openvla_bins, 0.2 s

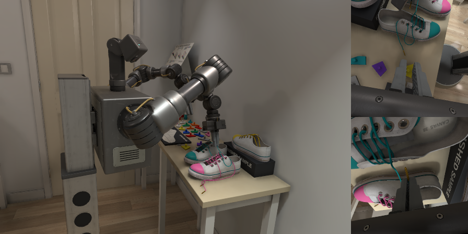R 202 137 1110, 9 100 -4, 91 -7 40, 2. L 82 -24 1292, 21 93 -31, -91 7 -40, 12. Base. Camera 507, 4 -97 -25

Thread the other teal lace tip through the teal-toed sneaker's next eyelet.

127 128 129 128 128 128 0 128 128 128 128 128 128 29 128 128 128
